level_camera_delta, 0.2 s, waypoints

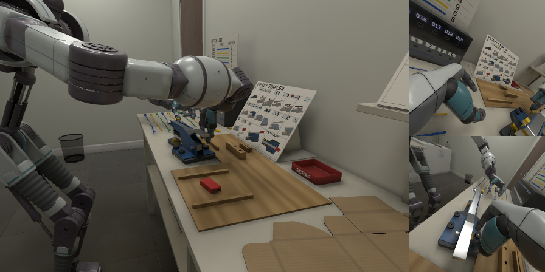R 5 295 945, -18 98 -2, -38 -5 92, 15, tips 22 33 153, 23 83 154, 9 54 93. L -95 301 1308, 28 44 -85, -95 0 -31, 34, tips 21 -20 153, 21 -95 154, 9 -55 93. Camera 385, 0 30 96, 100 0 0

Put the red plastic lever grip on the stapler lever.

R506486502500500500499t500500500i500500500m500500500 L500500500500500500501t500500500i499500500m500500500
